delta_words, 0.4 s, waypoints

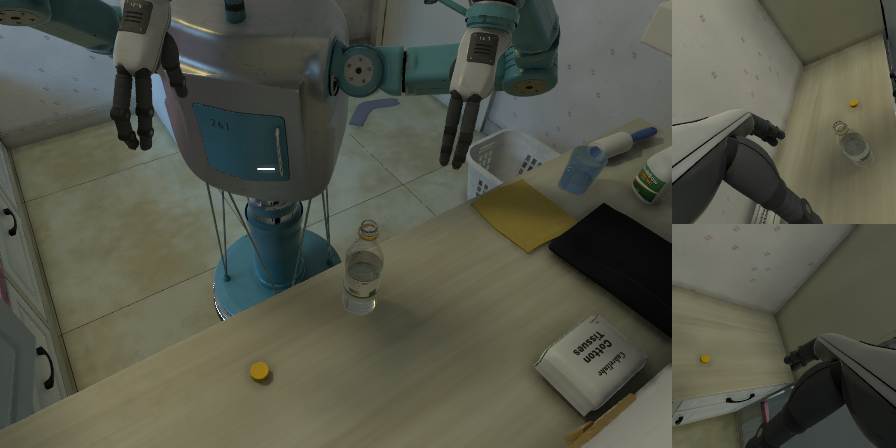R -215 361 519, 0 100 1, -21 1 -98, 96, tips 15 -12 123, 21 106 124, 4 106 125. L 181 394 542, 0 100 1, 21 -1 98, 96, tips 15 12 123, 23 -106 124, 6 -106 125. Camera 1577, 3 74 67, 100 -4 0

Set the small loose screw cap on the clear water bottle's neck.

R right 2 down 20 away 4 tipaway 0 L down 21 away 2 tipnear 1
